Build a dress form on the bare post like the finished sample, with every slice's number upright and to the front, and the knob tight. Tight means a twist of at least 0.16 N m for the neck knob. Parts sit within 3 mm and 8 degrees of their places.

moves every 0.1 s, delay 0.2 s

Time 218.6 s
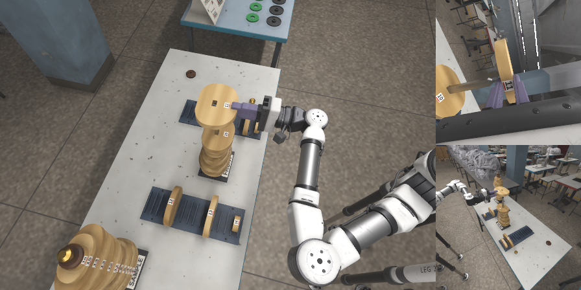C561 R514648365402501520499400500021e557651264

R501499500
hold
hold
R501503500501500501500
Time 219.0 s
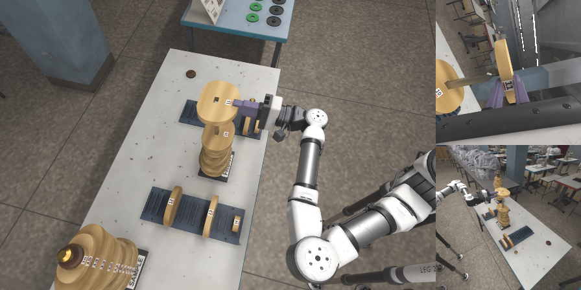C561 R515649367403500523500400500021e557651265

R502507501
R502512501
R502514501
R501515501
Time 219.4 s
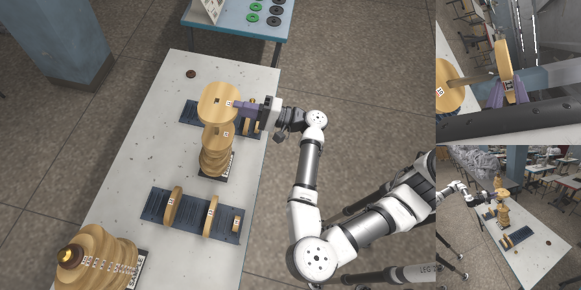C561 R515650367403499523500400499021e557652265

R501515501
R500514500
R501514500e500505500
R501515500e500504501
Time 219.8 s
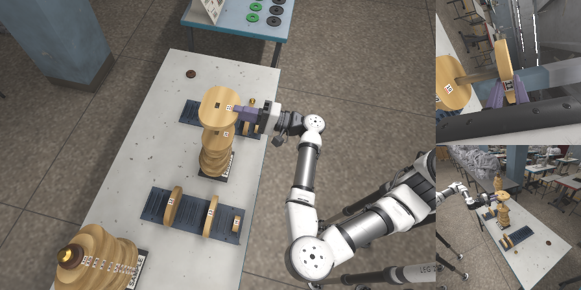C561 R515657368403499523500400499021e557656265

R501517501e499504502
R500524501e500509502
R500531501
R500536500
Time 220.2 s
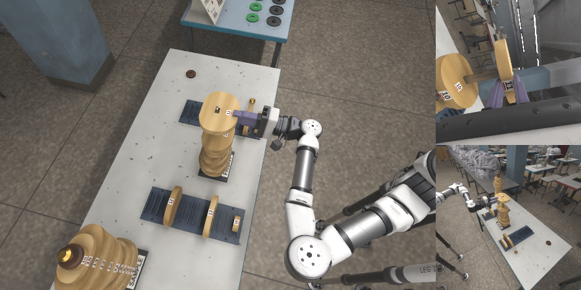C561 R515663368403499522501400499021e557658266

R500540500
R499534500
R500526500
R500517500e500504502
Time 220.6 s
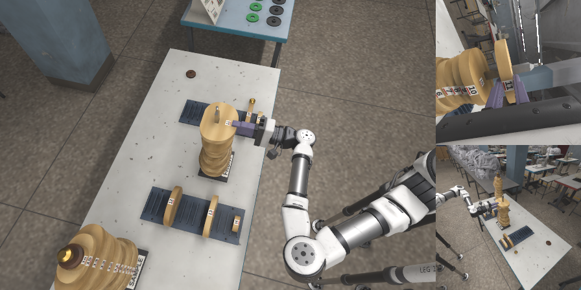C561 R515678368403499523501400499021e557665266

R500512501e499501502
R500506501e499500502
Re500502500
hold
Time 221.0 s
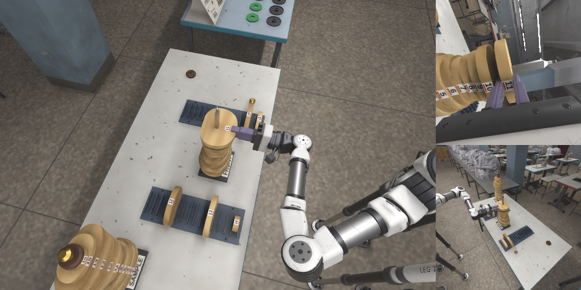C561 R515685368403499522500400499021e558668267

hold
hold
R500499500500500500514
R500499500500500500504
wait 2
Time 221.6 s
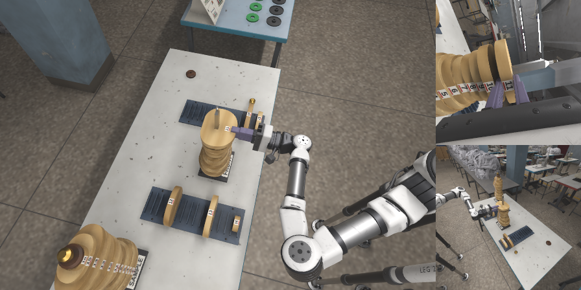C561 R515685368403500522500400499021e558669267

hold
hold
hold
hold
hold
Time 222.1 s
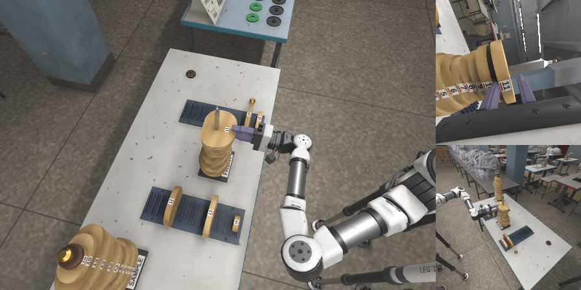C561 R515685368403499522500400499034e558669267

hold
hold
hold
hold
R500498500
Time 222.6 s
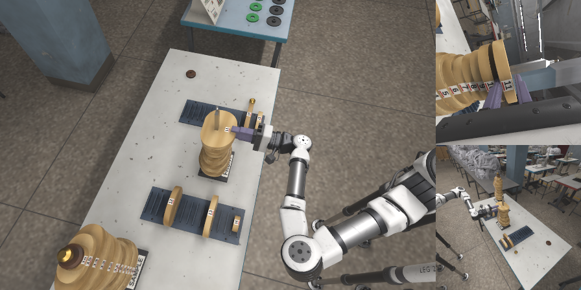C561 R515686368403500522500400499026e558669267

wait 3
R503497499
R507497498
R511497497
R513497497
R513497497
R514497497500500501509
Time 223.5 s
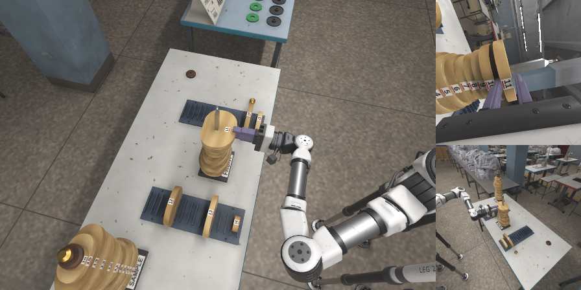C561 R517685368403500522500400499027e558669267

R512498494500500499500
R507503490499499497500
R501505483499498494500
R496507475499497490500
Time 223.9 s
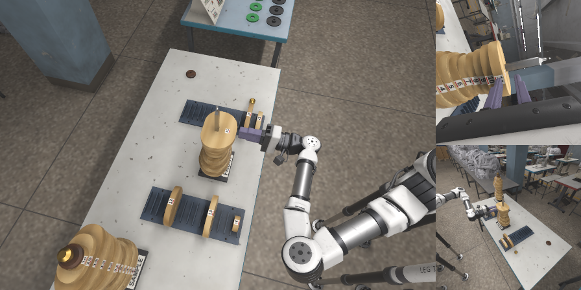C561 R522684366403500522500400499027e558670266

R491510464498496486500e520489464
R488512456497496483500e527484457
R488513453497495482500e530482456
R488513452497495481500e533483459
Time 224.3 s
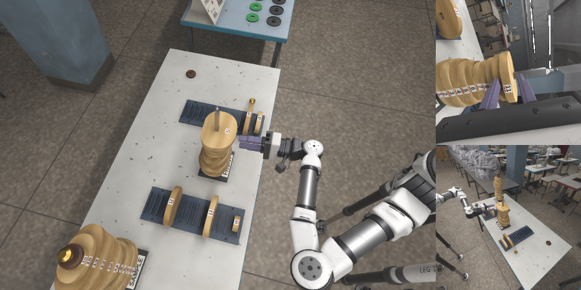C561 R521687356403513519487401501036e564668257

R488514454497495481500e532480463
R486514456497496481500e530477470
R484514460497496481500e524476478
R481513464497497481500e519476484
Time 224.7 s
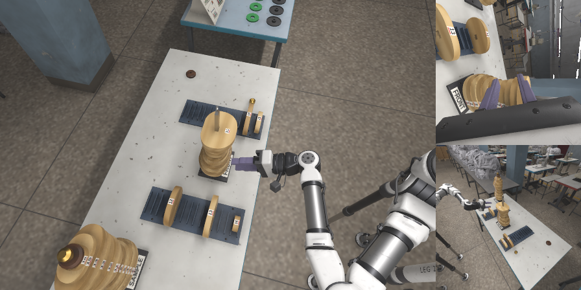C561 R517693337408538512462408502036e577661241

R479514470497498481500
R476514474496499481500
R474515480496500480500
R472514485497501480500
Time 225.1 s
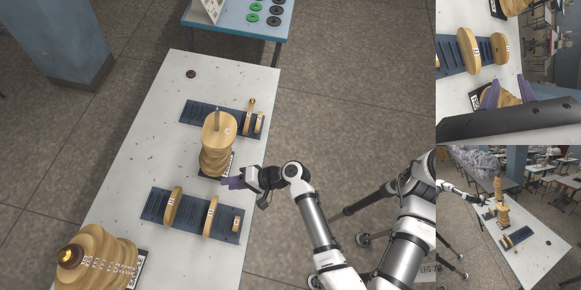C561 R510698323421561506439421503036e585652234

R469515491497502481500
R466516495497503481500
R464517499497503481500
R464516502497504481500
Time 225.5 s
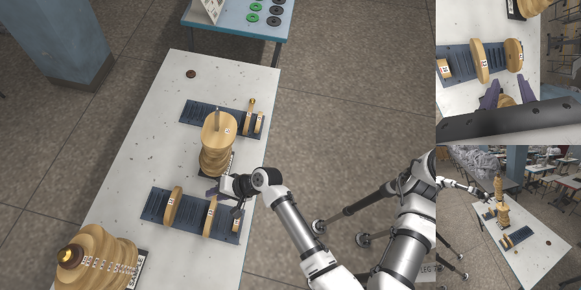C561 R499704316440580504420440507036e581645237

R464515504497505482500
R463514505497505482500
R462514505497504482500
R461515506497504482500
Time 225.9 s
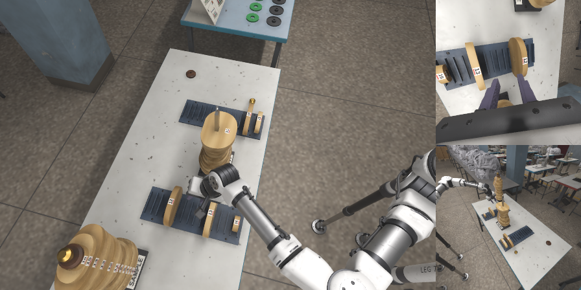C561 R484711316464593503408464514036e568645249

R465516506497504484500
R471517505498503487500
R480520502498502491500
R487522500498501494500
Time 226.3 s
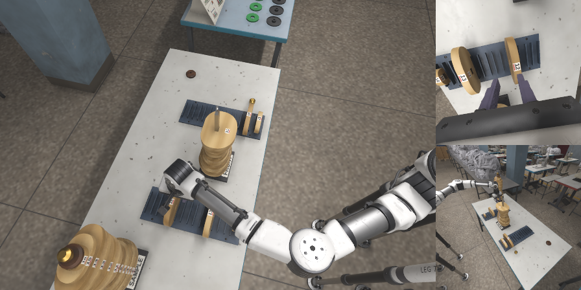C561 R471716318486599502403486520036e554651271

R493520499498500497500
R496514500499500498500
R498507499
hold
